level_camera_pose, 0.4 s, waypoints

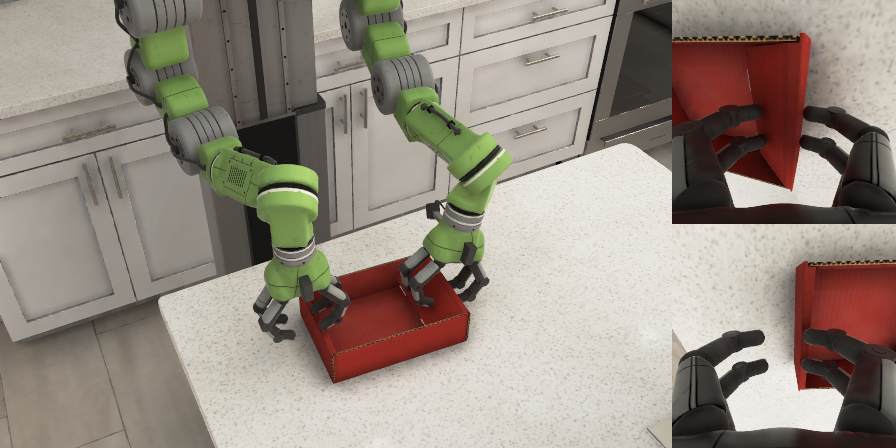R -76 859 785, 2 100 -1, 94 -2 35, 37, tips 18 -26 131, 18 27 130, -18 27 131, -18 -26 130. L 137 890 866, -21 97 -15, 91 25 32, 39, tips 18 26 130, 18 -29 131, -18 -26 131, -18 26 131. Base. Camera 923, -2 64 77, 100 3 0
R481715446502600499594498535037t500500500i500500500m500500500r500500500 L534722467479597485591525532039t500500500i500500500m500500500r500500500 B500500500

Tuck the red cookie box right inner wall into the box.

R481717446501600499594499535046i500509505m500502501 L536728467501600494594501535040t500495500i500496501m500501500r500495500
